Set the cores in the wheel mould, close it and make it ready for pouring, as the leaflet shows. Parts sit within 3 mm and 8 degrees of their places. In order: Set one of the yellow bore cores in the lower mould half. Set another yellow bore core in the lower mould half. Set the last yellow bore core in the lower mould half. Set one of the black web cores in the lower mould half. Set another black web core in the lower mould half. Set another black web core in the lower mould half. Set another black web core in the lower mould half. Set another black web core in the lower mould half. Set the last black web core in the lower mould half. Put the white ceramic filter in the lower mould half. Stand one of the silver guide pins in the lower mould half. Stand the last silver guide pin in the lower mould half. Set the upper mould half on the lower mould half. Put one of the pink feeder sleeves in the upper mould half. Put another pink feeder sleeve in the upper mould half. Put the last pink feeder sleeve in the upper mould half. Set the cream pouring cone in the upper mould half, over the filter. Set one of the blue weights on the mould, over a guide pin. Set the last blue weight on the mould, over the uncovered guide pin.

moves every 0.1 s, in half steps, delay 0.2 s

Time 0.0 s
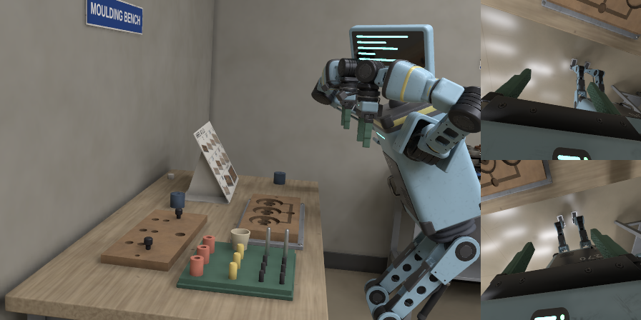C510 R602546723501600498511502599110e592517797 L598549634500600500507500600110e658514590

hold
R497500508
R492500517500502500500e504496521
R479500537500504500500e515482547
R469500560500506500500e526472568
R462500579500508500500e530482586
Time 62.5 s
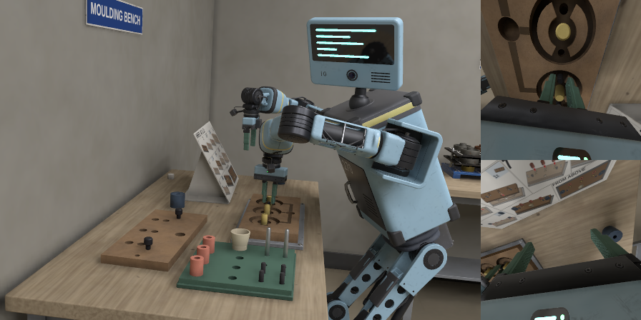C510 R514580778500600499524501597110e572542827 L534614690499600499404499529022e545534618

L503424440
L503444414e534464416
L504468400
L504486392
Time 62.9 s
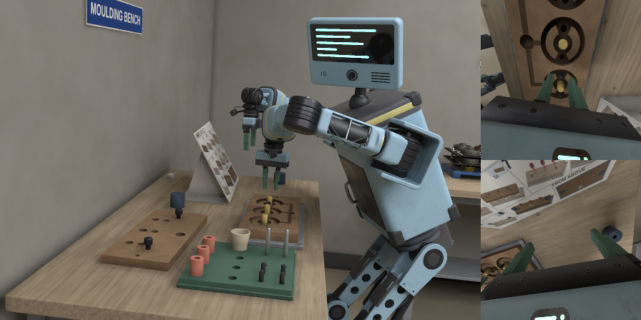C510 R514580779500600499524501597110e572542827 L534599683499600500404499529029e549526609

L504496390
L501500390
L501500390e560506412
L503500391
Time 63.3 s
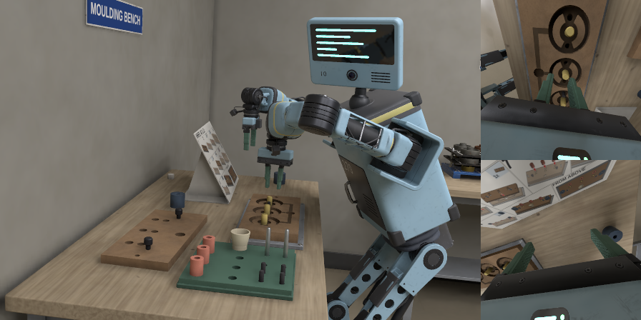C510 R514580778500600499524501597110e572542827 L534595660499600500404499529029e558524588

L504500392
L504500390
L502500388e577518433
L503502391e575520442
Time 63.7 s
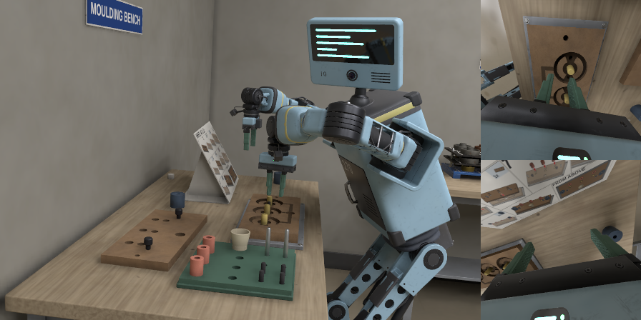C510 R514580779500600499524501597110e572542827 L535595636499600500404499529029e572527569

L503500391e575522449
L503500391500500500500
L503502391
L503500391
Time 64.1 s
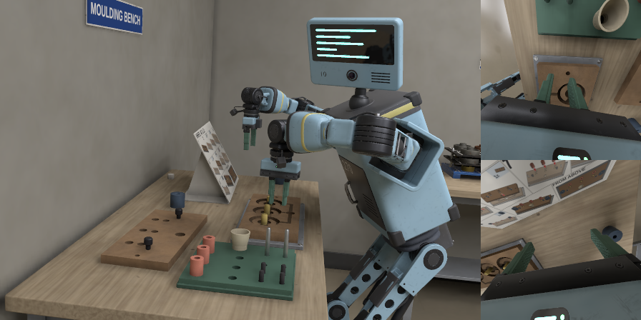C510 R514580778500600499524501597110e572542827 L535595612499600499404499529029e589532556

L501500390
L501500390e552520482
L503502391e545512487
L503504391
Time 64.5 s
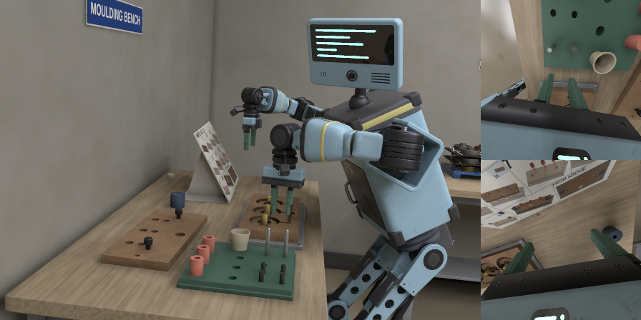C510 R514580778500600499524501597110e572542827 L536595588499600500404499529029e603539549

L503508391
L502524396
L502540406
L501558433
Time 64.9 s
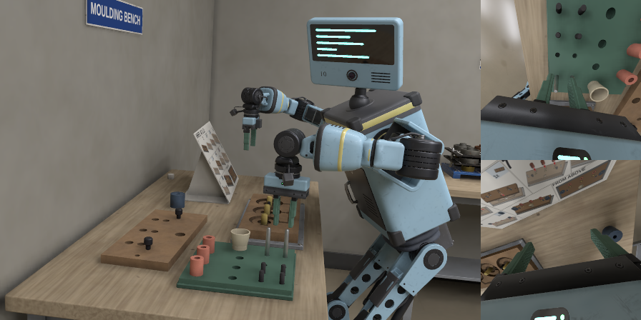C510 R514580778500600499524501597110e572542827 L536596564500600499404500529029e612542546

L499566462
L499556484
L500536497
L500516500
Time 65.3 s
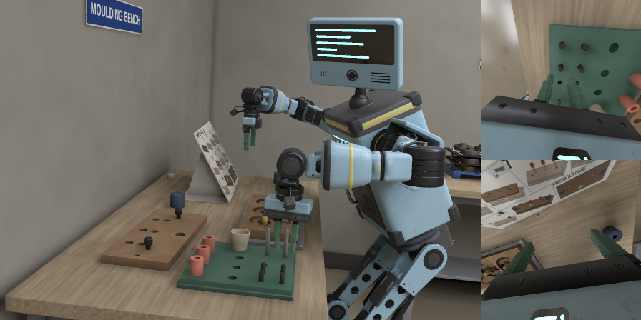C510 R514580778500600499524501597110e572542827 L537607549500600499404500529029e614546545

hold
hold
hold
hold
L498510499
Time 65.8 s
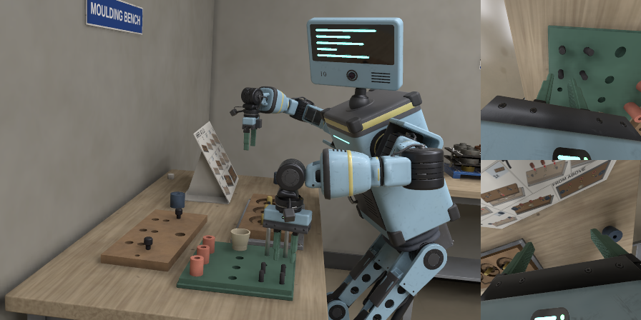C510 R514580778500600499524501597110e572542827 L537612548500600499404500529029e614547545

L500522497
L500528497
L500524500
L500514500
hold
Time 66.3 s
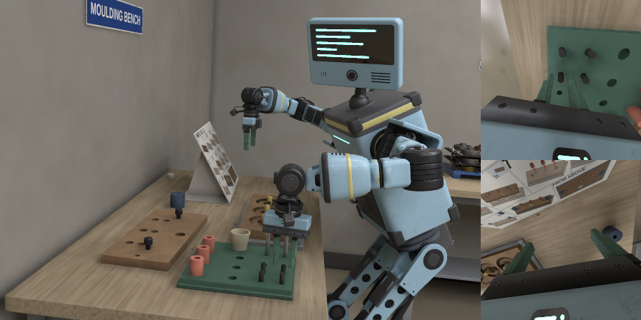C510 R514580778500600499524501597110e572542827 L537616548500600499404500529029e613548545

hold
L499500502500500500472
hold
hold
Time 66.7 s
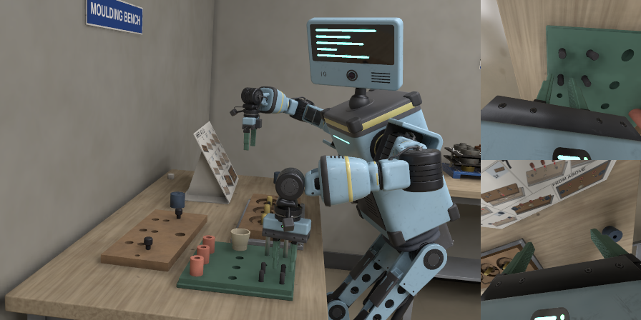C510 R514580778500600499524501597110e572542827 L537617548500600499404500529029e613548545

hold
hold
hold
L500488500e501490498
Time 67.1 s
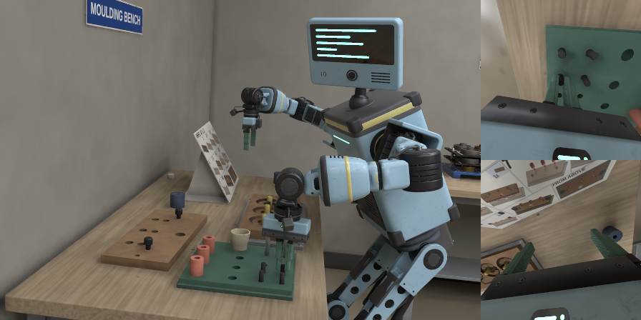C510 R514580778500600499524501597110e572542827 L536617548500600499404500529011e613548545

L502474501
L502452501
L500436503
L499416514
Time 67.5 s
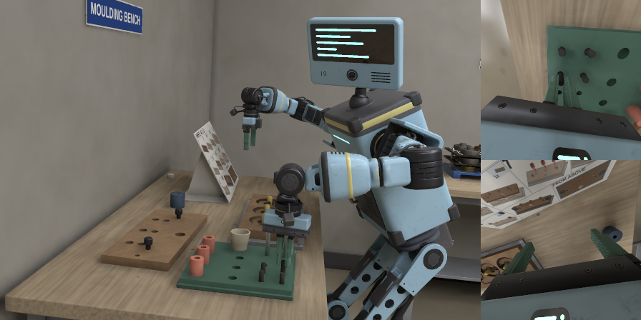C510 R514580778500600499524501597110e572542827 L537614548500600499404500529011e613547545

L500406530
L499414554
L498430579e482472507
L496456598e474474508
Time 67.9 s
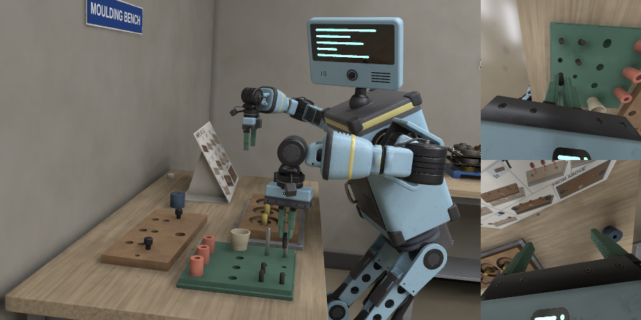C510 R514580778500600499524501597110e572542827 L537595553499600499404500529011e614544545

L495478605e470474510
L497494609
L496498610
L495500612
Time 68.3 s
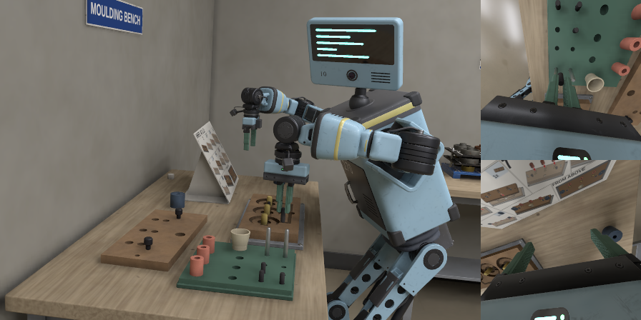C510 R514580779500600499524501597110e572542827 L536587574499600498404500529011e609539547

L495500612
L496500610e440472529
L496500610e438466535
L496500610e433468542
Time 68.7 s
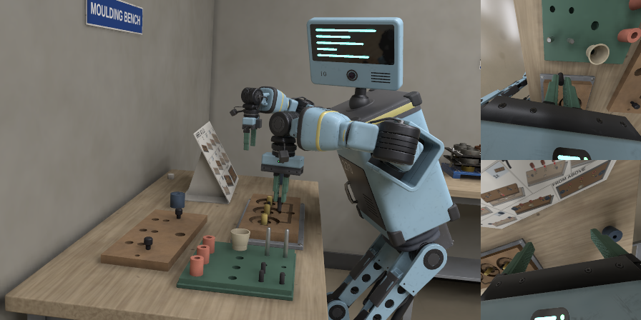C510 R514580778500600499524501597110e572542827 L535587598499600499404500529011e599534551

L495500612e429468549
L495500612
L496500610
L496500610
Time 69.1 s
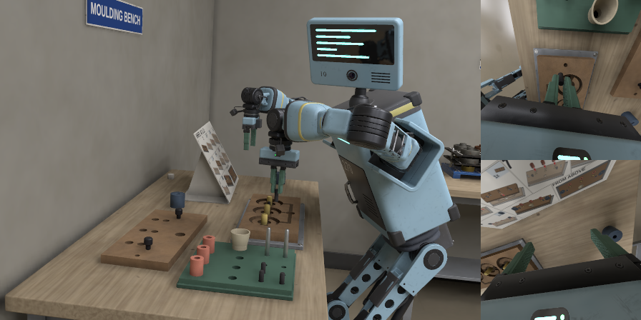C510 R514580778500600499524501597110e572542827 L534587622499600499404500529011e584527560

L496498610e434476576
L495500612e438474584
L496502610
L494512609
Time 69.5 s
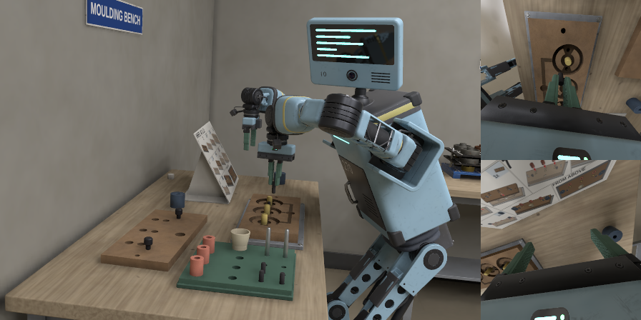C510 R514580778500600499524501597110e572542827 L533587647499600499404500529011e568522575

L495526605
L495550589
L495572572e460530568
L497580543e472534544
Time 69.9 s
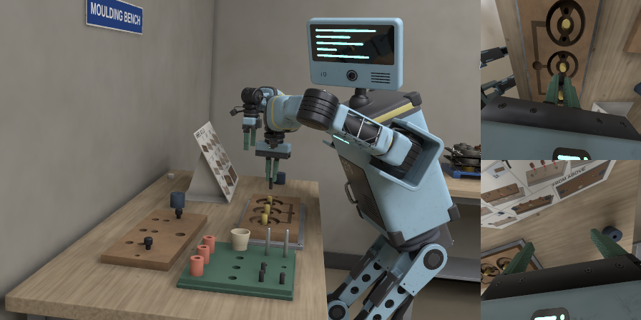C510 R514580778500600499524501597110e572542827 L533591670500600499404500529011e556520595

L498576519e481534525
L498558503
L498536499
L498516499
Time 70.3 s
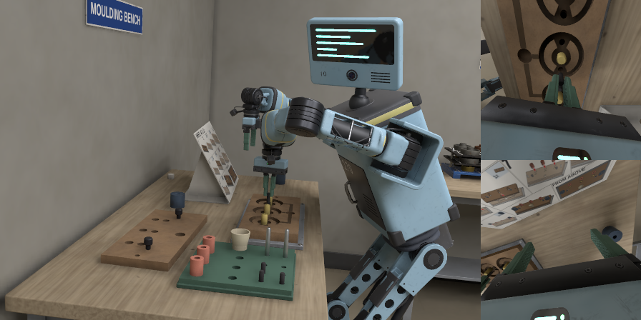C510 R514580778500600499524501597110e572542827 L532607678500600500404500529011e549527606

L501506498
hold
hold
hold
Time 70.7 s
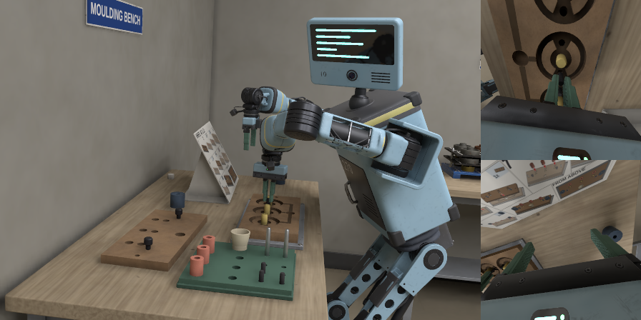C510 R514580778500600499524501597110e572542827 L532611678499600500404499529011e548530606

L500502500
L500506500
L501508498
L501510498
L500510500
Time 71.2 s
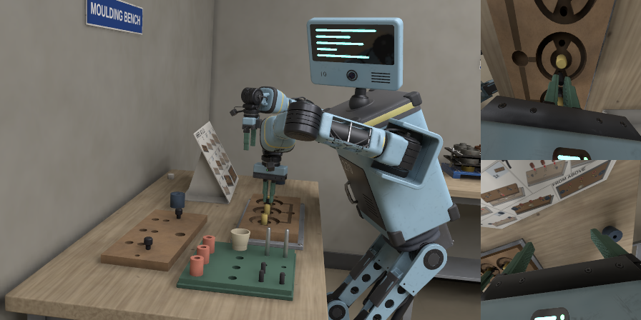C510 R514580778500600499524501597110e572542827 L532611678499600500404499529011e548530606

L500510500
L499510502
L500512500
L500512500
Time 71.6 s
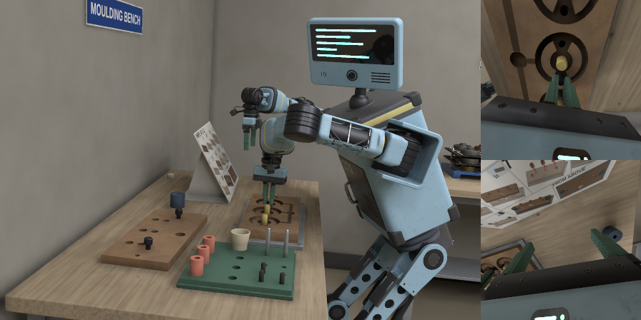C510 R514580778500600499524501597110e572542827 L532614678499600500404499529011e548532607

L500510500
L500510500
L500510500
L500506500
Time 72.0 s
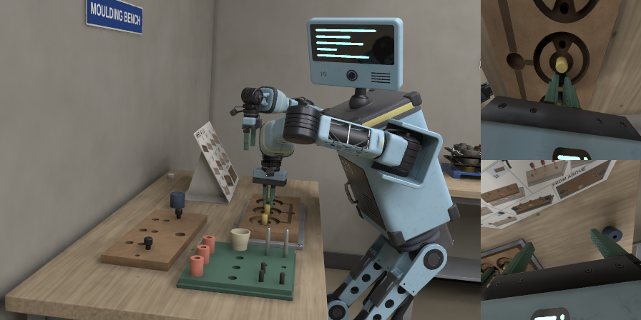C510 R514580778500600499524501597110e572542827 L532616678499600500404499529011e547533607

hold
hold
L500502500500498500515
L500502500500498500511
hold
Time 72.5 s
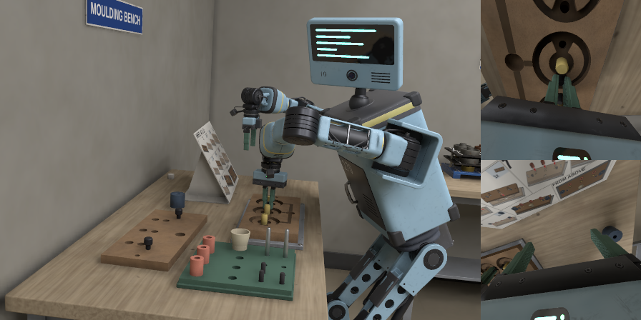C510 R514580778500600499524501597110e572542827 L532617678499600500404499529011e547534607

hold
L500492500
L500482500
L500464497
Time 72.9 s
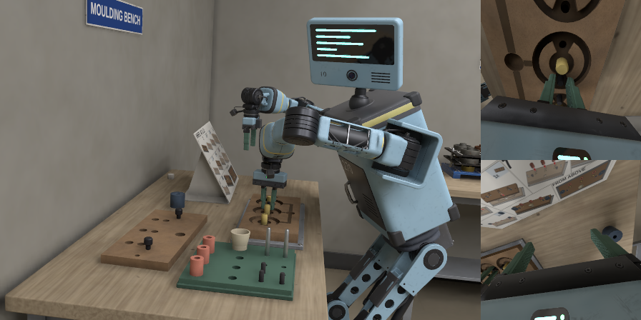C510 R514580778500600499524501597110e572542827 L532617678499600500404499528022e547534607

L499444494
L500430480500500500507e521456473
L500422454
L498432428
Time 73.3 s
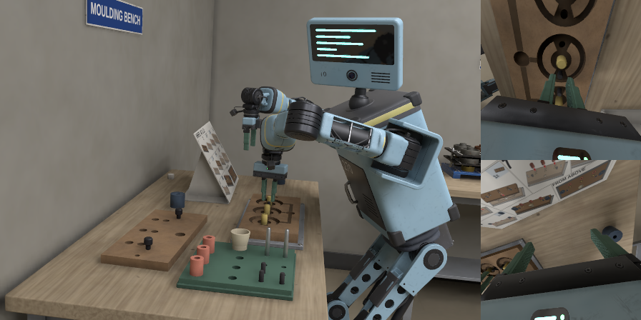C510 R514580778500600499524501597110e572542827 L532608677499600500404499528022e549530605

L496454406
L495476395
L494492392e552504416
L494500392e555506421
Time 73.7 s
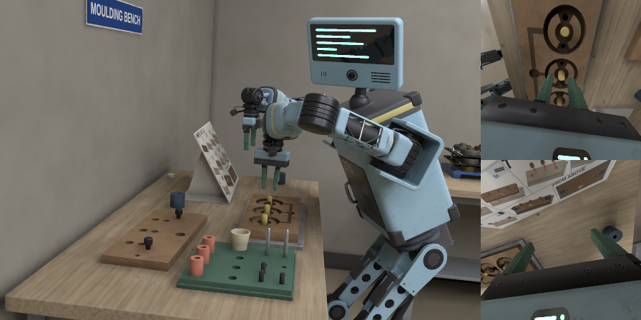C510 R514580778500600499524501597110e572542827 L531595660499600500404499528029e557523591

L494500392e557514425
L494500390e562520426
L494500390e563518435
L493500391e562520442
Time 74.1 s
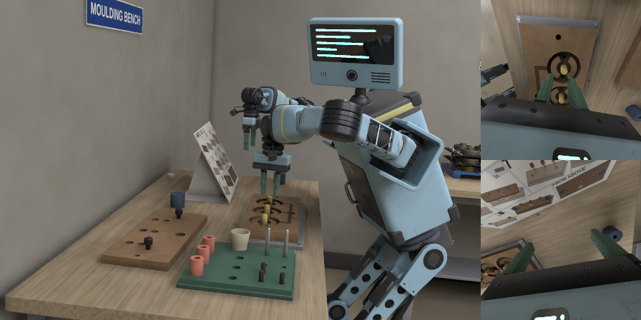C510 R514580779500600499524501597110e572542827 L530595637499600500404499528029e569525573

L493500391e562520449
L494500392e558520457
L494500392e558520461
L494500392e553520467
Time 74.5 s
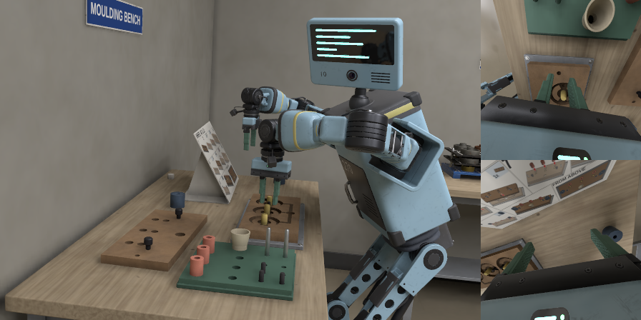C510 R514580778500600499524501597110e572542827 L528595613499600500404499528029e582530560

L493502391e549520472
L493500391e541516479
L494500392
L493500391
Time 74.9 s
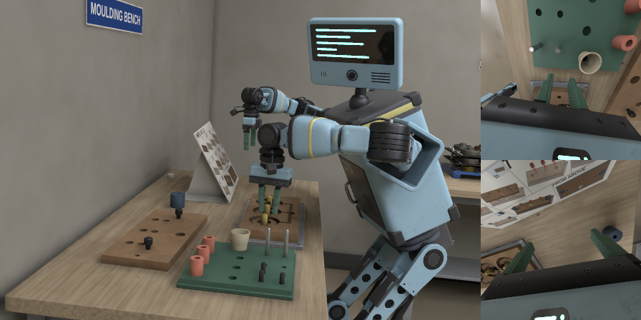C510 R514580778500600499524501597110e572542827 L527595589499600499404500528029e594534553

L494506390
L493516394
L493532401
L494550420
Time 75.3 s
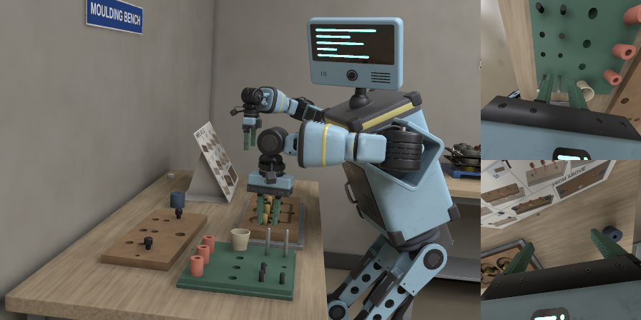C510 R514580778500600499524501597110e572542827 L526596565500600499404500528029e601538549

L496564449e494512501
L498562473
L499544492
L501526498
